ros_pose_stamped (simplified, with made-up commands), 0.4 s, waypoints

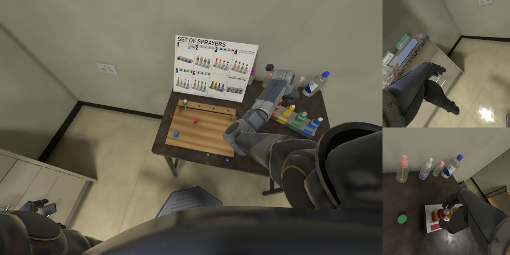R 485 -565 104, 0 -2 -100, 13 -99 2, 32, tips 15 24 124, 24 71 125, 6 70 125, -10 41 61, -22 40 55. L 179 431 164, 0 0 -100, -77 -64 0, 96, tips 15 12 123, 21 -106 124, 4 -106 125, -13 -107 122, -28 -104 102. Base. Camera 95 -14 743, 46 -10 -88, -21 -98 0
right_pose: {position: {x: 0.4852, y: -0.5649, z: 0.1042}, orientation: {x: 0.998, y: 0.065, z: 0.001, w: 0.009}}
right_gripper: {position: 0.0317}
right_thumb: {thumb_x: 0.0150, thumb_y: 0.0238, thumb_z: 0.1239}
right_index: {index_x: 0.0238, index_y: 0.0708, index_z: 0.1249}
right_middle: {middle_x: 0.0061, middle_y: 0.0702, middle_z: 0.1247}
right_ring: {ring_x: -0.0101, ring_y: 0.0410, ring_z: 0.0607}
right_little: {little_x: -0.0217, little_y: 0.0405, little_z: 0.0552}
left_pose: {position: {x: 0.1790, y: 0.4306, z: 0.1643}, orientation: {x: 0.907, y: -0.422, z: 0.000, w: 0.001}}
left_gripper: {position: 0.0960}
left_thumb: {thumb_x: 0.0150, thumb_y: 0.0120, thumb_z: 0.1231}
left_index: {index_x: 0.0211, index_y: -0.1057, index_z: 0.1242}
left_middle: {middle_x: 0.0040, middle_y: -0.1062, middle_z: 0.1253}
left_ring: {ring_x: -0.0126, ring_y: -0.1069, ring_z: 0.1215}
left_little: {little_x: -0.0282, little_y: -0.1044, little_z: 0.1022}
base: {forward: 0.0000, left: 0.0000, turn_left: 0.000}

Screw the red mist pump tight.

right_pose: {position: {x: 0.4859, y: -0.5673, z: 0.1048}, orientation: {x: 0.908, y: 0.419, z: 0.003, w: 0.004}}
right_gripper: {position: 0.0320}
right_thumb: {thumb_x: 0.0152, thumb_y: 0.0234, thumb_z: 0.1239}
right_index: {index_x: 0.0237, index_y: 0.0698, index_z: 0.1249}
right_middle: {middle_x: 0.0061, middle_y: 0.0695, middle_z: 0.1247}
right_ring: {ring_x: -0.0102, ring_y: 0.0402, ring_z: 0.0648}
right_little: {little_x: -0.0212, little_y: 0.0394, little_z: 0.0595}
left_pose: {position: {x: 0.1795, y: 0.4302, z: 0.1643}, orientation: {x: 0.907, y: -0.422, z: 0.000, w: 0.001}}
base: {forward: 0.0001, left: -0.0002, turn_left: 0.000}
